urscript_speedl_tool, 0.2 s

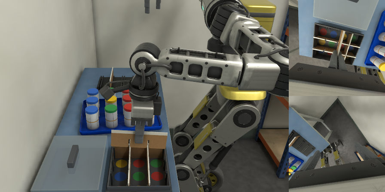R 44 266 1365, 0 100 0, 47 0 88, 110. L -10 420 543, -7 100 0, -2 0 100, 2. Base. Camera 533, 0 48 87, 100 -1 0

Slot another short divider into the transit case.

speedl(in_tool([0.000, 0.000, 0.000, 0.00, 0.00, 0.00]), a=5) # right
rq_move(0) # right
speedl(in_tool([-0.005, -0.001, 0.061, 0.00, 0.00, 0.00]), a=5) # left
rq_move(254) # left
set_base([0.000, 0.000, 0.00])
